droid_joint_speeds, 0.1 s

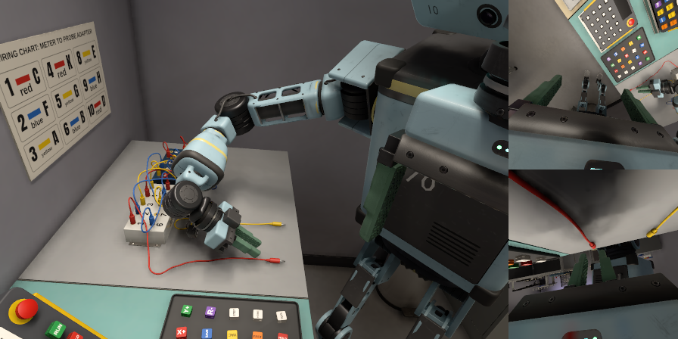R joints 73 56 -81 91 125 -88 71, 340 -243 44, -59 56 -58, -69 -72 0, 22. L joints 125 21 -76 76 -75 114 -119, 486 115 417, 0 -1 -100, 0 -100 1, 110. Torso joints 488. Base. Camera 696 134 587, -56 -63 -53, -77 63 7

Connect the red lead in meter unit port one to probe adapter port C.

[-0.04, 0.02, -0.01, 0.11, -0.02, 0.08, 0.05, 0.80, 0.00, 0.00, 0.00, 0.01, 0.00, 0.00, 0.00, 0.00, 0.000, 0.000, 0.000, 0.00]
